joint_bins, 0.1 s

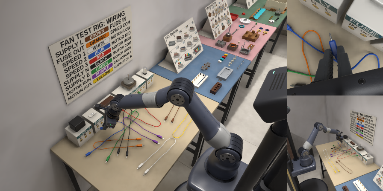R joints -16 49 65 8 41 -36, 672 200 898, 38 20 -90, 71 -69 14, 11. Torso joints 448. Base. Camera -7 726 1906, 45 -58 -68, -79 -61 0

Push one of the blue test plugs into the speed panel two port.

135 124 134 123 129 151 0 128 128 128 128
